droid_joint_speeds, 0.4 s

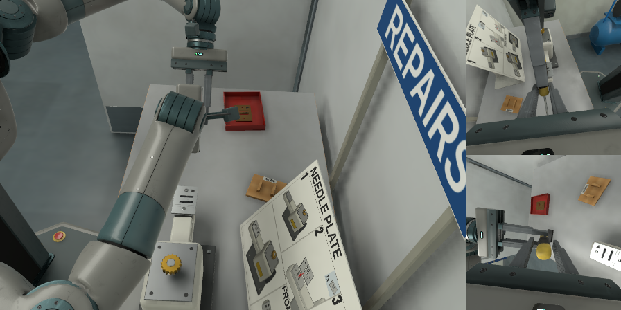R joints 81 6 -76 97 -86 60 -106, 493 255 260, -17 69 -70, 17 -68 -71, 50. L joints 60 78 -54 124 112 -64 -36, 489 280 240, 16 -65 -74, -97 -23 0, 27. Torso joints 670. Base. Camera 724 -343 870, -15 64 -75, 96 27 4

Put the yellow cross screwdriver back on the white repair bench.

[0.01, 0.02, 0.01, 0.01, 0.02, 0.01, -0.01, 0.61, 0.00, 0.00, 0.00, 0.00, 0.00, 0.00, 0.00, 1.00, 0.000, 0.000, 0.000, 0.000]
